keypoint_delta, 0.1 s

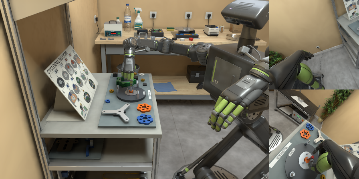R -14 520 1092, 0 100 1, -6 1 -100, 18, tips 15 24 124, 16 69 125, 7 44 66, -10 42 58, -22 41 52. L 277 356 508, 0 100 0, 94 -1 34, 96, tips 15 12 123, 21 -106 124, 4 -106 125, -13 -107 122, -28 -104 102. Base. Camera 618, 0 46 89, 100 -1 0

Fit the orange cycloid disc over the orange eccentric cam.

R499483500501501504501501495t500500500i499501500m500500506r500499506l500499504 L500500500 B500500500
